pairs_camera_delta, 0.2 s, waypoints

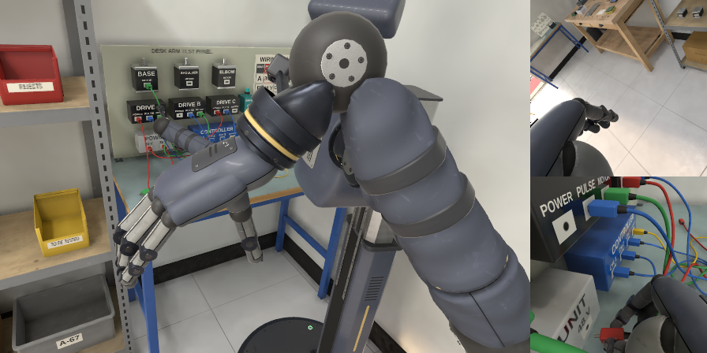R -364 -130 1478, -39 42 82, 85 -17 49, 1, tips 15 35 124, 16 57 125, 7 44 65, -10 42 59, -21 41 53. L -68 79 346, -9 88 46, 98 0 19, 96, tips 15 12 123, 21 -106 124, 4 -106 125, -13 -107 122, -28 -104 102. Base. Camera 666, 9 -88 -46

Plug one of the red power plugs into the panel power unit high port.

R: position x=+5 y=+0 z=+1 rotation rx=-0.1 ry=+0.7 rz=+0.4 grip=-1 thumb thumb_x=+1 thumb_y=+5 thumb_z=-1 index index_x=+1 index_y=-6 index_z=-2 middle middle_x=+0 middle_y=+0 middle_z=-1 ring ring_x=+0 ring_y=+0 ring_z=+0 little little_x=+0 little_y=+0 little_z=+0 | L: position x=+0 y=+0 z=+0 | base forward=+3 left=+0 turn_left=+0.0
